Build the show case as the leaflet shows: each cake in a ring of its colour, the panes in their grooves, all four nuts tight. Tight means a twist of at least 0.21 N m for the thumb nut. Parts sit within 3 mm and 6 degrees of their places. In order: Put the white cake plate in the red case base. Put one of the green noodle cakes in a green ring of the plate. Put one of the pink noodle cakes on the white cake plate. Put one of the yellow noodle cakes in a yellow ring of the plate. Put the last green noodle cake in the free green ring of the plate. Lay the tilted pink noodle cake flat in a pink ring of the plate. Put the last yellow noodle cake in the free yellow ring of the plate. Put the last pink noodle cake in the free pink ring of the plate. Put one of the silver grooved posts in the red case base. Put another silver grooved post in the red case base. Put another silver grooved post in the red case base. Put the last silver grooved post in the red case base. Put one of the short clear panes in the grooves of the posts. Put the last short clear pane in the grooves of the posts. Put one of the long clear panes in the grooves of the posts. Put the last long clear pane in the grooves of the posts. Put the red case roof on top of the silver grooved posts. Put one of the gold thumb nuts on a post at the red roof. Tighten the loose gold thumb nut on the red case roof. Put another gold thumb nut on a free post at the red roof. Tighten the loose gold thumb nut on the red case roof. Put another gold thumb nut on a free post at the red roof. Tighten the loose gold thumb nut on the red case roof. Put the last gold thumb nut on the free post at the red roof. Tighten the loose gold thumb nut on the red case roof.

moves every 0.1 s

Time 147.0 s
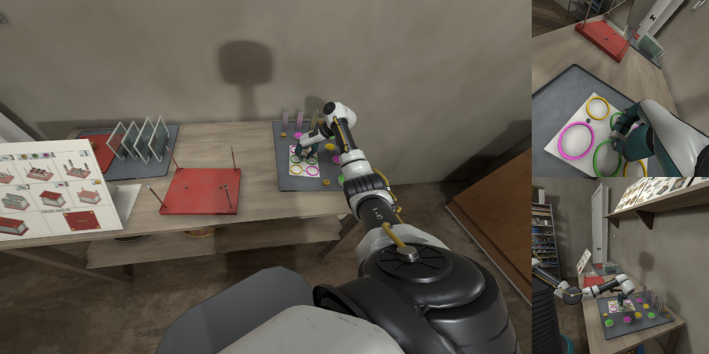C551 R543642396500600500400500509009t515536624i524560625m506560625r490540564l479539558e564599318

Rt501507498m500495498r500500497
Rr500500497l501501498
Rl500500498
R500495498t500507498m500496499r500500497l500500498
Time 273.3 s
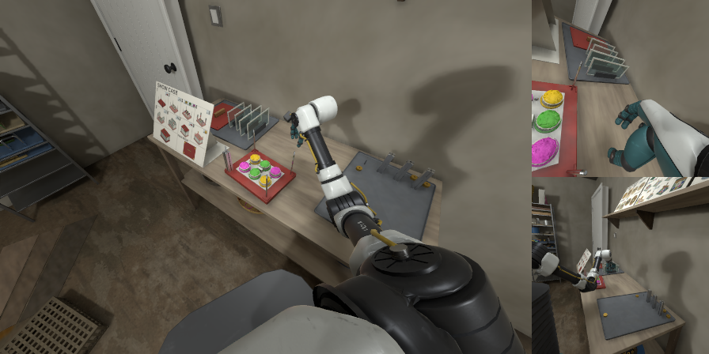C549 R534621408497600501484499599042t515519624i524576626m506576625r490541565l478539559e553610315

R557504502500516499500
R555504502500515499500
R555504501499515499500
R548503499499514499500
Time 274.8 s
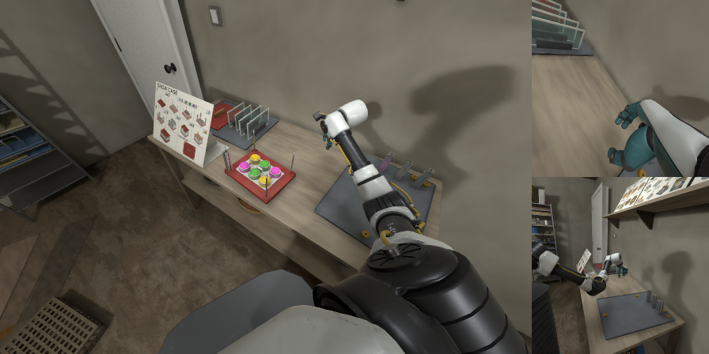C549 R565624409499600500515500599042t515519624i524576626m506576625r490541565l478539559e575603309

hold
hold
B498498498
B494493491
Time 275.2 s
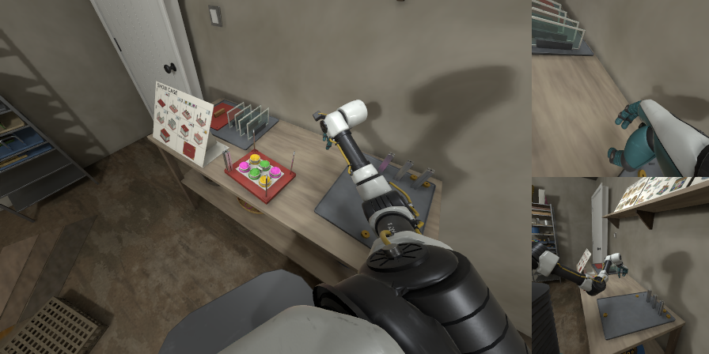C549 R565625409500600500515500599042t515519624i524576626m506576625r490541565l478539559e576603309

B488487481
B482481471
B476476464
R502497497 B474473460
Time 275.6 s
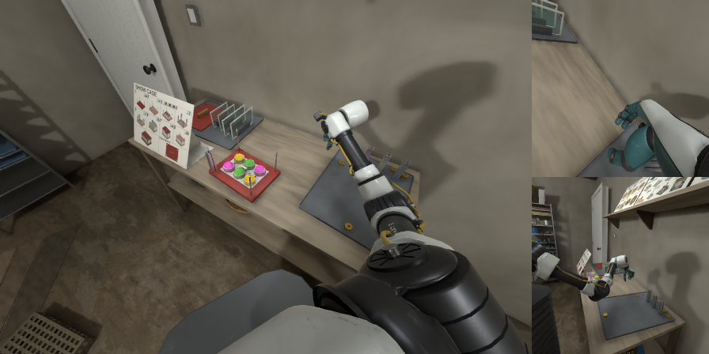C549 R566625409500600500515500599042t515519624i524576626m506576625r490541565l478539559e577603308

B474472459
B476475462
B479479468
B485484476
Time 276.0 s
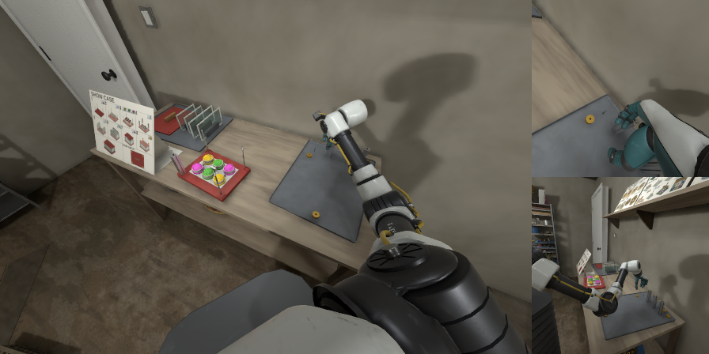C549 R565625409499600500515500599042t515519624i524576626m506576625r490541565l478539559e576603308

B491490486
hold
hold
hold
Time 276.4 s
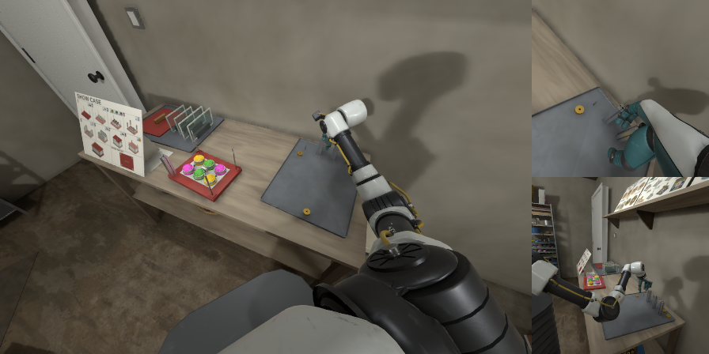C549 R564624409499600500514500599042t515519624i524576626m506576625r490541565l478539559e575603310

hold
hold
hold
hold
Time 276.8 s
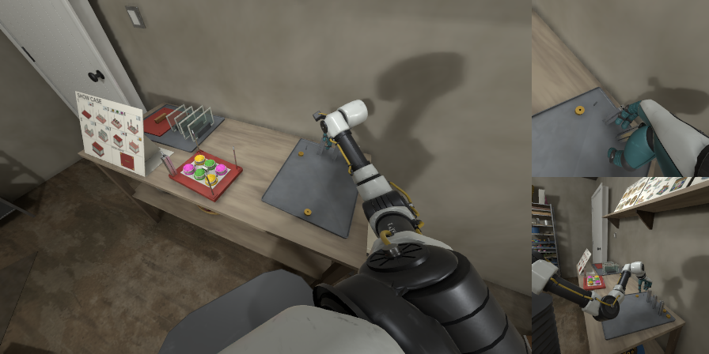C549 R565625409499600500515500599042t515519624i524576626m506576625r490541565l478539559e575603309

hold
hold
R511498501500501500500
R525497502500503500500
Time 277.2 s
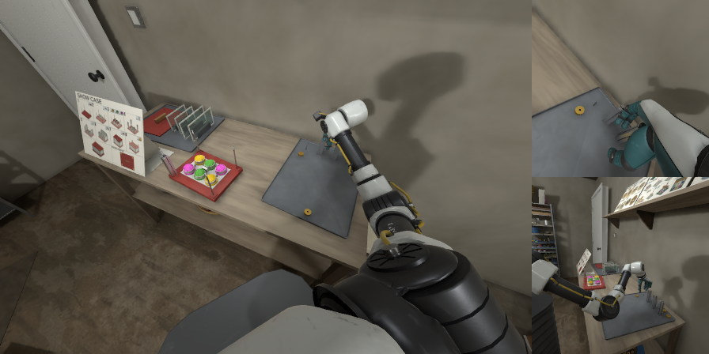C549 R567625409499600500515500599042t515519624i524576626m506576625r490541565l478539559e576602309

R538495504500507500500
R544494504500510500500
R546493505500513500500
R546494504501515500500
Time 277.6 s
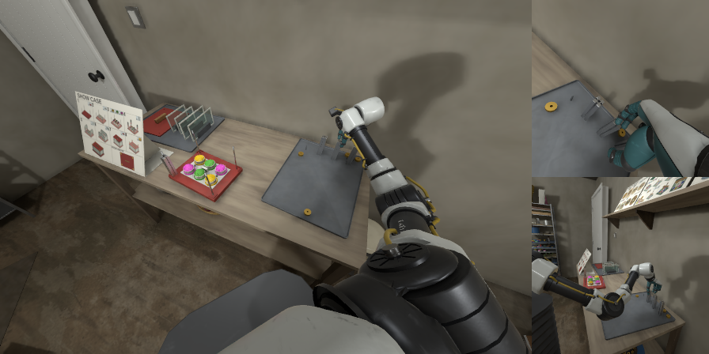C549 R582623411499600500525501597042t515519624i524576626m506576625r490541565l478539559e581596310

R544495504501514499500
R540497503500512499500
R529502501500509499500
R517507500500507499500
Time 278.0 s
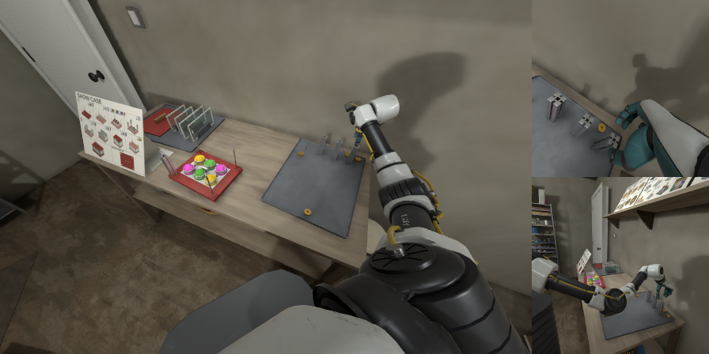C549 R600623413499600500544501590042t515519624i524576626m506576625r490541565l478539559e582593312

R506506499
hold
hold
hold
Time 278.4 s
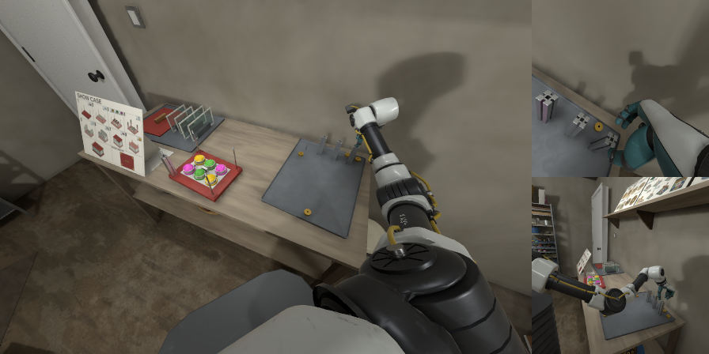C549 R602625414500600500547500588042t515519624i524576626m506576625r490541565l478539559e581593313

R500498498
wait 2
R500497498
hold
R500498498
R500498498
hold
R499499498i500499500
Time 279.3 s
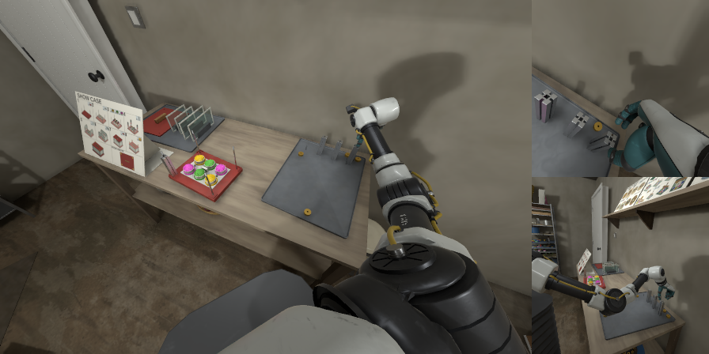C549 R603625413500600500547500588042t515519624i524576626m506576625r490541565l478539559e581593312

R499508498501500500500t500505500i499497500m500498500l501500499
R500517497i500495500m500496500l501500500
R500521497501501500500i500495500m500496500
R500519497t500499500i500499500m500500501l500500501
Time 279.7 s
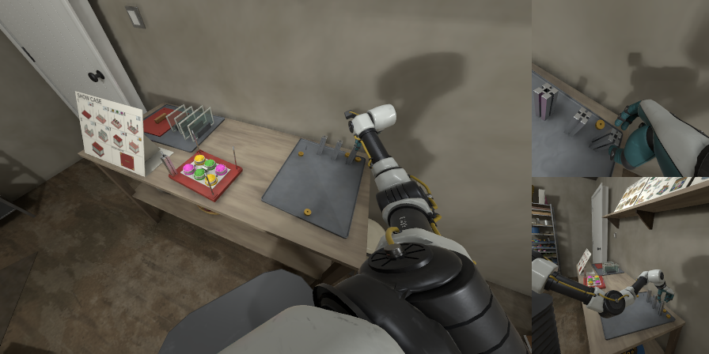C549 R603631413500600501547499588034t515523624i524571626m506572625r490541565l479539559e581595311

R500511498t500504500i500497500m500498500r500500499l500500499
R500503498t500499500i500499500m500499500r500500501l500500501
Rt500504499i500497499m500497499r500500499l500500499
Rt500503500i500495500m500495500r500500501l500500501
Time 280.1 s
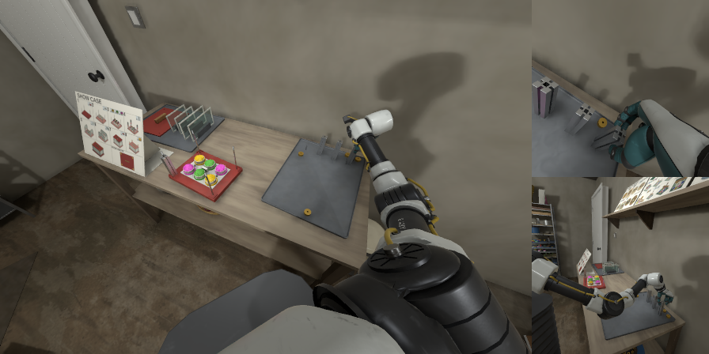C549 R603635413500600501548499588031t515524624i524569625m506571625r490541566l479539559e581596310

Ri500495500
Rm500496500
Rt500503500i500495500m500495500
Rt500504500i500495500m500495500
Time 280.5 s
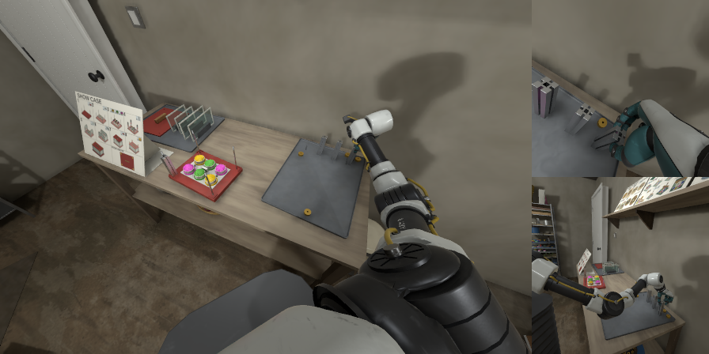C549 R603635413500600501548499588023t515527624i524564626m506565625r490541566l479539560e581596310

Rt500499500i500500499m500495500
Rt500502500i500498500m500499500
Rt500507498i499496499m500499499r500500498l500500498
Rr500500497
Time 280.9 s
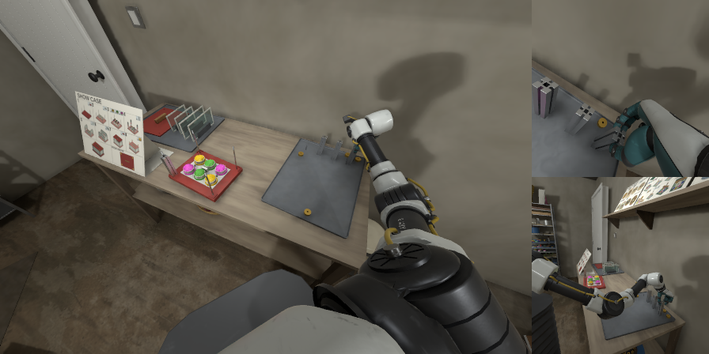C549 R603635413500600501548499588021t515527625i524563626m506563626r490541566l479539560e581596310

Rt501508499i499495499m500497499l501500497
Rt501506499r500500497
Rr500500497l501501497
R499498498
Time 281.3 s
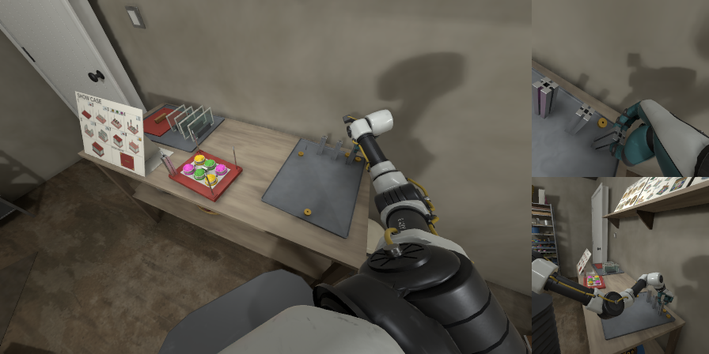C549 R603635413500600501548499588020t515527624i524562626m507563625r490540562l479539556e581596310

hold
Rr500501498l500501498
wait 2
R499484498
R499471498500499500500
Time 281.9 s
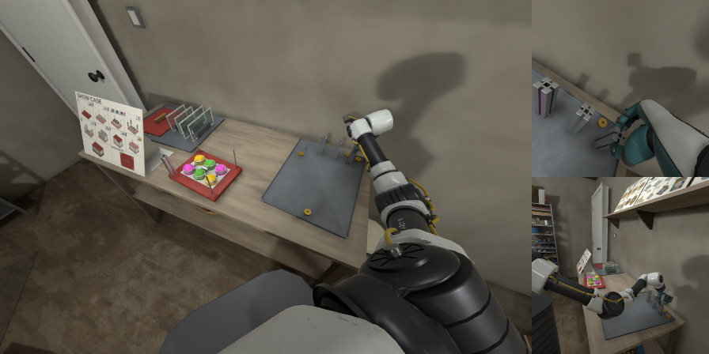C549 R603633413500600501548499588020t515527625i524562626m507563625r490541559l479541553e581596310

R498462498500497500500
R495462497500494500500
R482463493500489500500
R467468489500484500500
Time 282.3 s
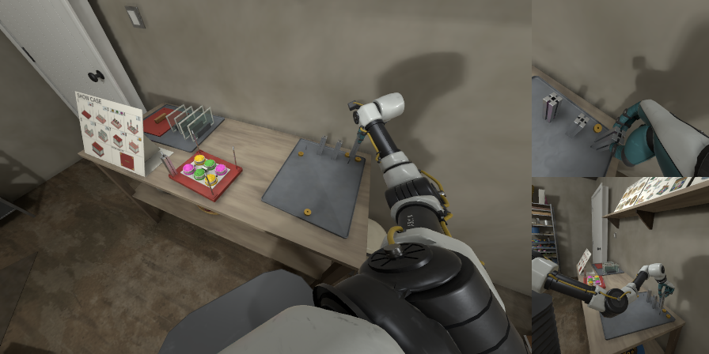C549 R600619412500600501540499592020t515527625i524562626m507563625r490541559l479541553e586590310

R455474486500482500500
R449478484500482500500
R446483484499483500500t501508498
R446486484499484500500
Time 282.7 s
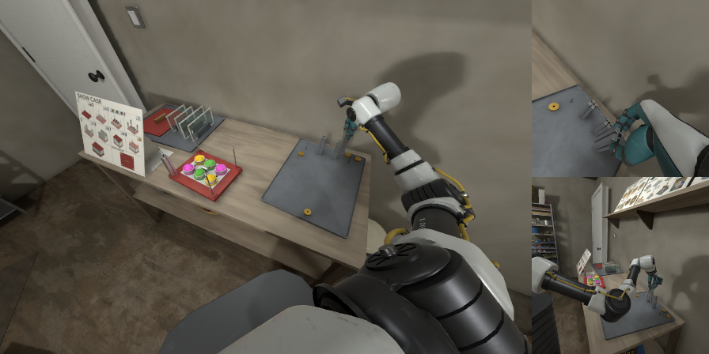C549 R580610407501600501516499599020t515527624i524562626m507563625r490541559l479541553e591587306

R445488485499485501500
R444488486499484502500
R443488488499483502500
R443488490500483501500
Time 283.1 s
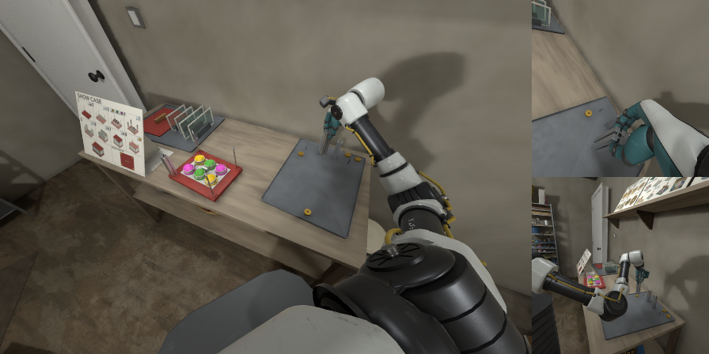C549 R558606401499600500493500600020t515528624i524562626m507563626r490541559l479541553e585594309

R442488491500483501500
R442487493499482501500
R443487494499482502500
R444487495499482502500
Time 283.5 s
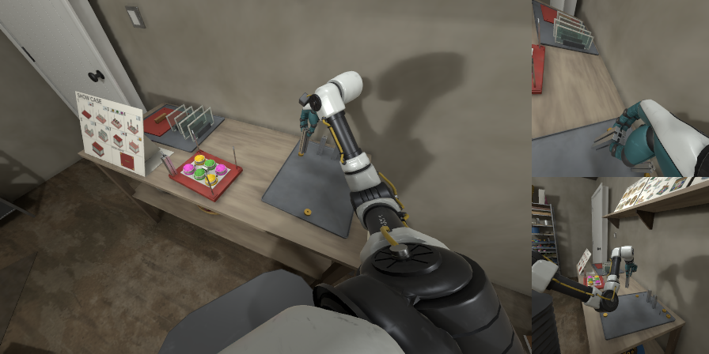C549 R534601398498600499468500595020t515528624i524562626m507563626r490541559l479541553e565602317

R443488496499481502500
R443488498500481502500t502507499i500495498
R443489499500481501500
R443488500501482501500
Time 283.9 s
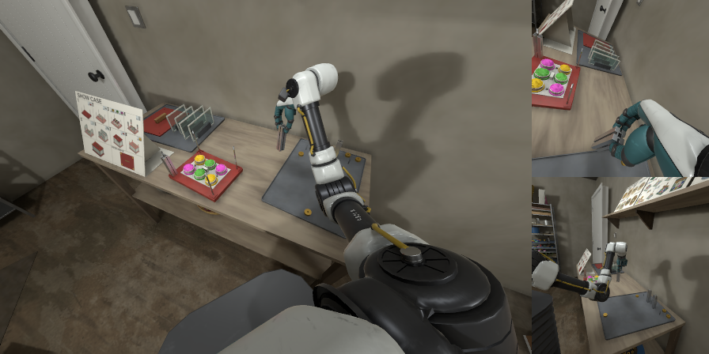C549 R511598398496600498444500583020t515527625i524562626m507563626r490541559l479541553e542603323

R443488500501483501500
R443488500501484500500
R443488499501484499500
R444488498501485499500
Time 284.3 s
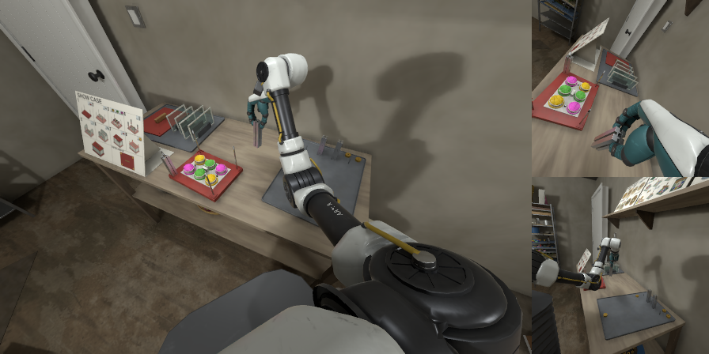C549 R487593398497600497426499567020t516527625i525562625m507563625r490541559l479541553e520596326

R446489497502486498500
R448491497502488498500
R459498498502491498500
R473505499501494499500
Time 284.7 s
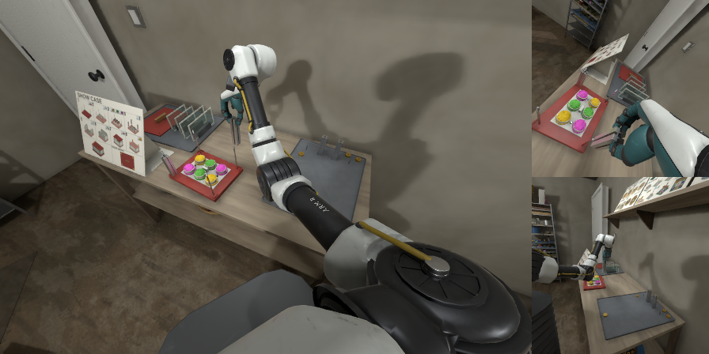C549 R469591398500600499416500554020t516527625i525562625m507563625r490541559l479541553e504588325

R488505499
R496501499
hold
hold
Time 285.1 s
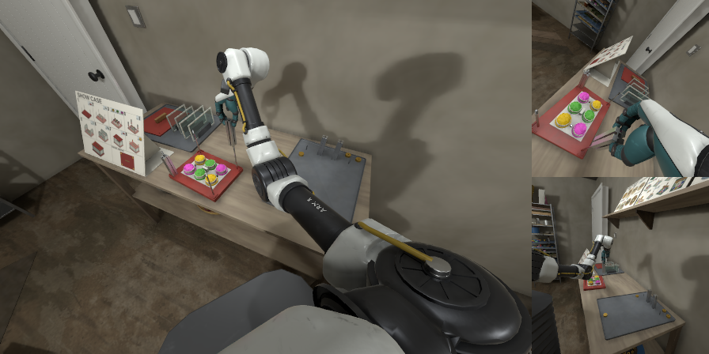C549 R464593398500600499414501551020t516527625i525562625m507563625r490541559l479541553e502588325

hold
R499499499500501499500
R500501499500502498500
R500502499500502498500
